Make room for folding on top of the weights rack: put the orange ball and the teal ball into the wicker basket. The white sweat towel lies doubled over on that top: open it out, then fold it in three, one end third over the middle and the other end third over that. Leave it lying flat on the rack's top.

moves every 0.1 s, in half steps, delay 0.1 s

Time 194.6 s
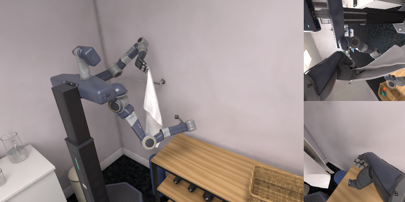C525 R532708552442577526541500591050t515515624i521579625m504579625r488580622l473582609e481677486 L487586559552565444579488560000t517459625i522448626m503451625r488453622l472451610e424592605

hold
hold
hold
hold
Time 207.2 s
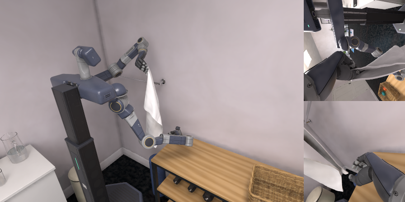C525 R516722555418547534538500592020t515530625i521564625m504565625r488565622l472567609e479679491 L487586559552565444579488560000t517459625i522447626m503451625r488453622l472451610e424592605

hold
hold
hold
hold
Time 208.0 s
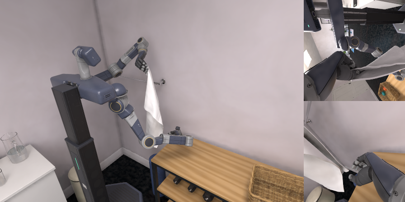C525 R516722555418547534538500592020t515530625i521564625m504565625r488565622l472567609e479679491 L487586559552565444579488560000t517459625i522447626m503451625r488453622l472451610e424592605

hold
hold
hold
hold
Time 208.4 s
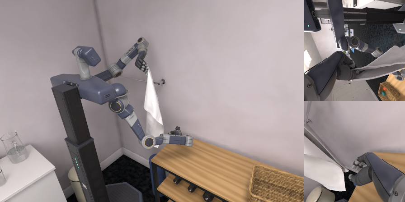C525 R516722555418547534538500592020t515530625i521564625m504565625r488565622l472567609e479679491 L487586559552565444579488560000t517459625i522447626m503451625r488453622l472451610e424592605

hold
hold
hold
hold
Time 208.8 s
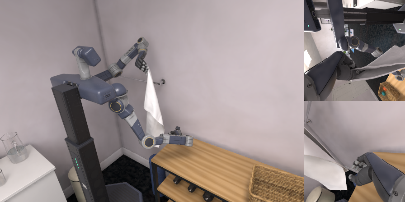C525 R516722555418547534538500592020t515530625i521564625m504565625r488565622l472567609e479679491 L487586559552565444579488560000t517459625i522447626m503451625r488453622l472451610e424592605

hold
hold
hold
hold
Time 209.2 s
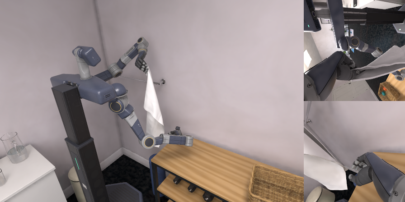C525 R516722555418547534538500592020t515530625i521564625m504565625r488565622l472567609e479679491 L487586559552565444579488560000t517459625i522447626m503451625r488453622l472451610e424592605

hold
R498498501t500498500i500502500m500501500r500502500l500502500
R499500506t500495500i500505500m500505500r500505500l500505500
R500502510t500495500
R499504513
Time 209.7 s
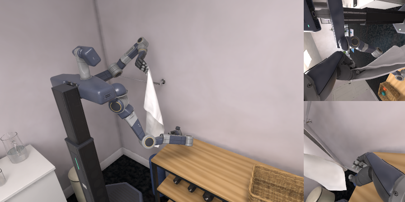C525 R516722557418547534538500593028t515526625i521568625m504569625r488569622l473571609e480679492 L487586559552565444579488560000t517459625i522447626m503451625r488453622l472451610e424592605

R499504516499500498500
R497504517
R492502516
R489502515
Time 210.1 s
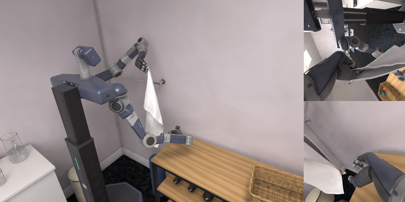C525 R516723560418547533538500593030t515525624i521569625m504570625r488570622l473572609e481678493 L487586559552565444579488560000t517459625i522447626m503451625r488453622l472451610e424592605

R486502515
R485500513502500499500
R482498513
R481498511
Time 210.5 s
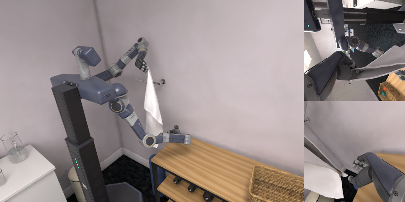C525 R513724563419547533538500593030t515525624i521569625m504570625r488570622l473572609e479680494 L487586559552565444579488560000t517459625i522447626m503451625r488453622l472451610e424592605

R481498504
R480498500
R477496499
R478494501
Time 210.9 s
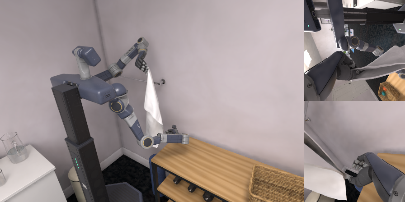C525 R509724564419548534538499593030t515525624i521569625m504570625r488570622l473572609e474682493 L487586559552565444579488560000t517459625i522447626m503451625r488453622l472451610e424592605

R479494505
R480492510
R481492511
R484492512e492502496
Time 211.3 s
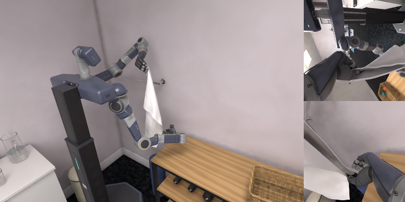C525 R506723565419548534538499593030t515525624i521569625m504570625r488570622l473572609e470683493 L487586559552565444579488560000t517459625i522447626m503451625r488453622l472451610e424592605

R485492511
R489492508
R491494504
R492496503
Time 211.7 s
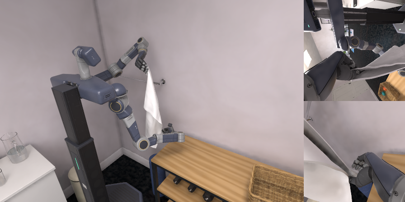C525 R503721568419547533538499593030t515525624i521569625m504570625r488570622l473572609e469684493 L487586559552565444579488560000t517459625i522447626m503451625r488453622l472451610e424592605

hold
hold
hold
hold
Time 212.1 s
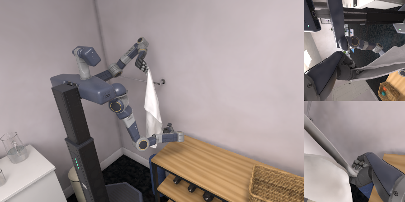C525 R503721568419547534538500593030t515525624i521569625m504570625r488570622l473572609e469684493 L487586559552565444579488560000t517459625i522447626m503451625r488453622l472451610e424592605

hold
hold
hold
hold
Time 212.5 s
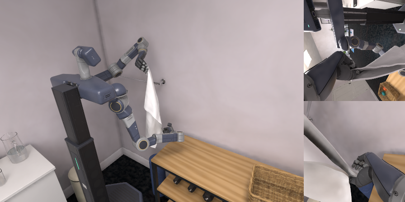C525 R503721568419547534538499593030t515525624i521569625m504570625r488570622l473572609e469684493 L487586559552565444579488560000t517459625i522447626m503451625r488453622l472451610e424592605

hold
hold
hold
hold
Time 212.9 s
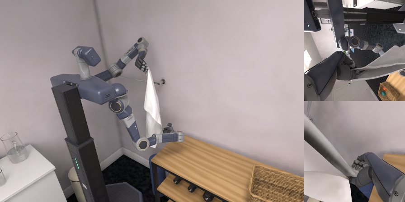C525 R503721568419547534538499593030t515525624i521569625m504570625r488570622l473572609e469684493 L487586559552565444579488560000t517459625i522447626m503451625r488453622l472451610e424592605

hold
hold
hold
hold
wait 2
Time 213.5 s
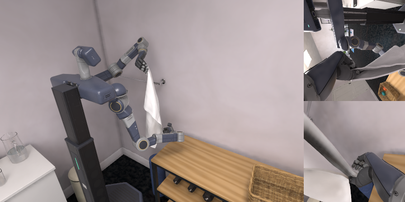C525 R503721568419547534538499593030t515525624i521569625m504570625r488570622l473572609e469684493 L487586559552565444579488560000t517459625i522447626m503451625r488453622l472451610e424592605

hold
hold
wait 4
R495500496t500506500i500496500m500496500r500495500l500495500
R494500492
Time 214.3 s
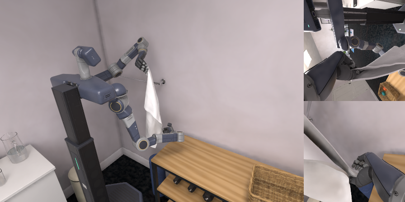C525 R503721568419547534538499593030t515525625i521569625m504570625r488569622l473571609e468684493 L487586559552565444579488560000t517459625i522447626m503451625r488453622l472451610e424592605

R495498489t500506500i500496500m500496500r500495500l500495500
R496496491t500505500i500496500m500495500r500495500l500495500
Rt500504500i500496500r500495500l500495500
R498498497t500505500i500496500m500495500r500495500l500495500
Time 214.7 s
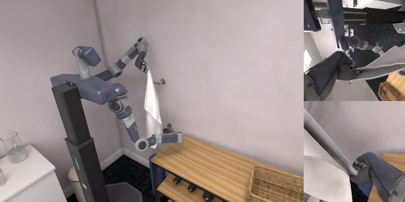C525 R502721566419547534538499593015t515533625i521563625m504563625r488561622l473563609e467684492 L487586559552565444579488560000t517459625i522447626m503451625r488453622l472451610e424592605

Rt500505500i500496500m500495500r500495500l500495500
Rt500505500i500496500m500495500r500495500l500495500
Rt500505500i500496500m500495500r500495500l500495500
Rt500505500i500495500m500495500r500494500l500495500
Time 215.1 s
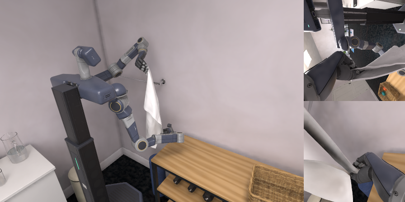C525 R502721566419547534538499593004t515539625i521558625m504557625r488555622l473557609e467684492 L487586559552565444579488560000t517459625i522447626m503451625r488453622l472451610e424592605

Rt500505500i500495500m500495500r500494500l500495500
Rt500507500i500494500m500495500r500494500l500495500
Ri500493499m500494499l500495500
Rt500503498i500491498m500493499
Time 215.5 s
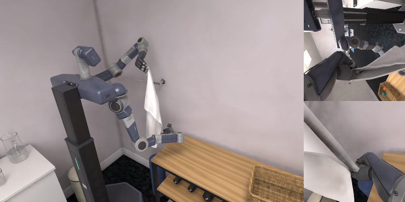C525 R502721566419547534538500593000t516540626i521556627m504553626r488549622l472552609e467684492 L487586559552565444579488560000t517459625i522447626m503451625r488453622l472451610e424592605

Rt499508498i500494498m500498499
Rt501523493i499488496m501495497
Rt502535486i498484493m501493495
Rt503540481i497479490m501490494r500499500
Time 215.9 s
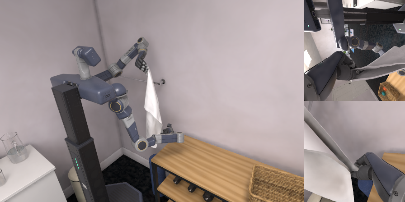C525 R502721566419547534538500593000t516540626i522555627m504552626r488548622l472549609e467684492 L487586559552565444579488560000t517459625i522447626m503451625r488453622l472451610e424592605

hold
hold
Ri495478491
hold
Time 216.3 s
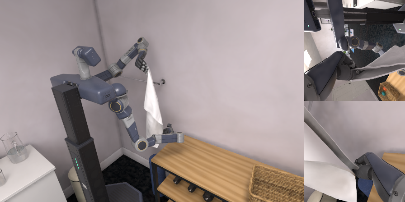C525 R502721566419547534538499593000t517543626i524556627m504550625r488547622l472549609e467684492 L487586559552565444579488560000t517459625i522447626m503451625r488453622l472451610e424592605

hold
Ri497477490
hold
hold
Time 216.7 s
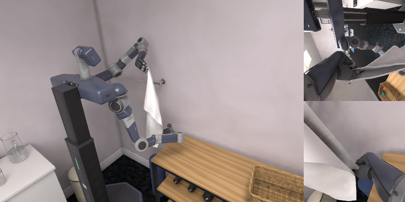C525 R502721566419547534538500593000t517544625i523557627m504550625r488547622l472549609e467684492 L487586559552565444579488560000t517459625i522447626m503451625r488453622l472451610e424592605

hold
hold
hold
hold
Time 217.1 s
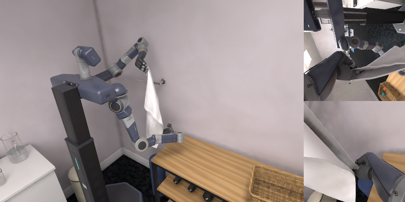C525 R502721566419547534538499593000t517544625i524557627m504550625r488547622l472549609e467684492 L487586559552565444579488560000t517459625i522447626m503451625r488453622l472451610e424592605

hold
hold
hold
hold
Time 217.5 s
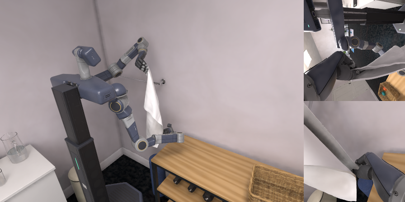C525 R502721566419547534538499593000t517544625i524557627m504550625r488547622l472549609e467684492 L487586559552565444579488560000t517459625i522447626m503451625r488453622l472451610e424592605

hold
hold
hold
hold
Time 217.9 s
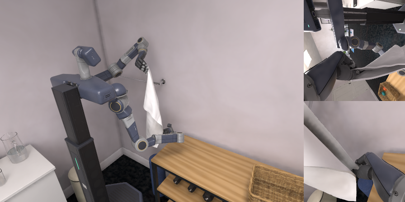C525 R502721566419547534538499593000t517544625i524557627m504550625r488547622l472549609e467684492 L487586559552565444579488560000t517459625i522447626m503451625r488453622l472451610e424592605

hold
hold
hold
hold
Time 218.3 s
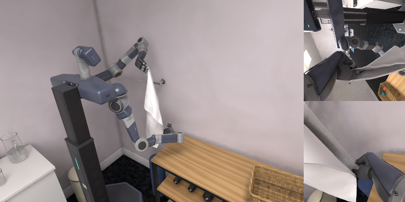C525 R502721566419547534538499593000t517544625i524557627m504550625r488547622l472549609e467684492 L487586559552565444579488560000t517459625i522447626m503451625r488453622l472451610e424592605

hold
hold
hold
hold
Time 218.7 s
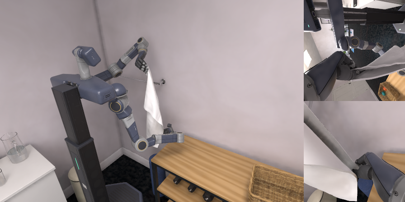C525 R502721566419547534538499593000t517544625i524557627m504550625r488547622l472549609e467684492 L487586559552565444579488560000t517459625i522447626m503451625r488453622l472451610e424592605

hold
hold
hold
hold
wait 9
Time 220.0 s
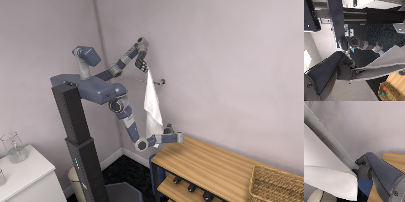C525 R502721566419547534538499593000t517544625i524557627m504550625r488547622l472549609e467684492 L487586559552565444579488560000t517459625i522447626m503451625r488453622l472451610e424592605

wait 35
R500498500
R510490493496502495500 L496498501
R521482485496504491500 L498498501499498498500
R526478478495504489500 L498498501499494498500
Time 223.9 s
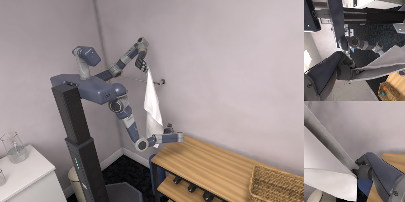C525 R505720564421551534539500592000t517544625i524557627m504551625r488547622l472549609e468684492 L487586559553564444578488561000t517459625i522447626m503451625r488453622l472451610e424592605

R529474479493502487500 L498498501499494498500
R529472479492502486500 L500496503499494498500
R530472476492504486500 L501498504497494500500
R533472474492504486500 L500498503497494500500
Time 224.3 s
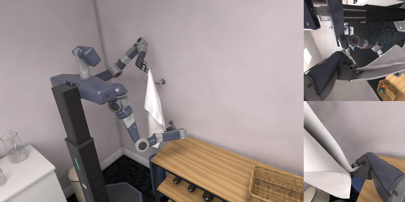C525 R512715560426559533541501591000t517544625i524557627m504551625r488547622l472549609e469683490 L488585559556563446576488564000t517459625i522448626m503451625r488453622l472451610e423593607

R536472474492504486500t502535483 L501498502499494498500
R537470473492504486500 L502498503499494498500
R540468471491504484500e524486482 L502498503499494498500
R540468471491504481500 L502498503499492498500
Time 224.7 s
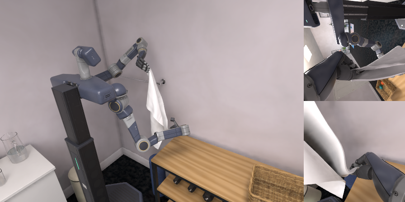C525 R521710554434569531544501590000t517544625i524557627m504551625r488547622l472549609e473681487 L490585560558562448572489568000t517459625i522448626m503451625r488453622l472451610e422593608

R542466469491504481500 L502498503497492500500
R544464468490504483500 L504498505497492500500
R545462467490504483500 L506498505499492498500
R547460466491504481500 L506500505499492498500
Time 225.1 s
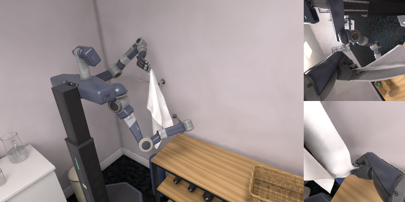C525 R531703547445579528547501588000t517544625i524557627m504551625r488547622l472549609e479678484 L492585561562561451568489572000t516459625i522448626m503451625r488453622l472451610e422594609

R546458464490506480500 L507500503499492498500
R549460465490506480500e529474479 L507498503498492497500
R551460465489506481500 L506498505496492498500
R550460464488504479500 L506500505497490500500
